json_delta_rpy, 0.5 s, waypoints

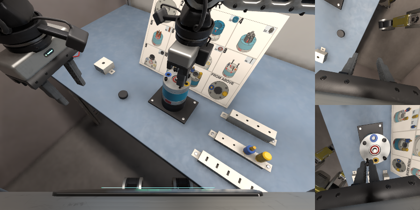R 372 -67 166, 0 0 -100, 86 -51 0, 9. L 313 199 195, 0 0 -100, -93 36 0, 50. Base. Head 0 57. Camera 110 0 447, 54 0 -84, 0 -100 0

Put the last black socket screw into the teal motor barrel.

{"right": {"position": {"x": 0.0, "y": 0.8, "z": -12.4}, "grip": 0.00}, "left": {"position": {"x": 0.2, "y": -0.3, "z": 0.1}}, "base": {"forward": 0.1, "left": 0.0, "turn_left": 0.0}, "head": {"pan": 0.0, "tilt": -0.1}}
